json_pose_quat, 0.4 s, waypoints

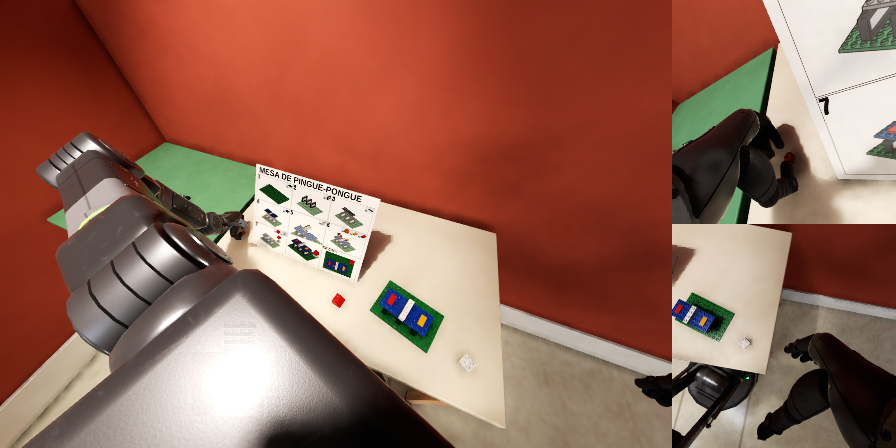R 331 -328 318, -57 29 -77, 82 8 -57, 96, tips 15 -12 123, 21 106 124, 4 106 125, -13 107 122, -28 104 102. L 207 666 8, 5 0 -100, -74 -67 -4, 9, tips 18 -30 107, 18 -64 108, 6 -44 74, -10 -40 66, -21 -39 60. Base. Head 40 52. Camera 47 49 724, 47 39 -79, 64 -77 0
{"right": {"position": [0.331, -0.328, 0.318], "rotation": [0.323, -0.671, -0.658, 0.107], "gripper": 0.096, "thumb": [0.015, -0.012, 0.123], "index": [0.021, 0.106, 0.124], "middle": [0.004, 0.106, 0.125], "ring": [-0.013, 0.107, 0.122], "little": [-0.028, 0.104, 0.102]}, "left": {"position": [0.207, 0.666, 0.008], "rotation": [0.009, -0.913, 0.406, -0.026], "gripper": 0.009, "thumb": [0.018, -0.030, 0.107], "index": [0.018, -0.064, 0.108], "middle": [0.006, -0.044, 0.074], "ring": [-0.010, -0.040, 0.066], "little": [-0.021, -0.039, 0.060]}, "base": [0.000, 0.000, 0.000], "head": [0.697, 0.908]}

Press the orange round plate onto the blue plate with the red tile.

{"right": {"position": [0.332, -0.328, 0.318], "rotation": [0.323, -0.671, -0.659, 0.106]}, "left": {"position": [0.206, 0.665, 0.004]}}
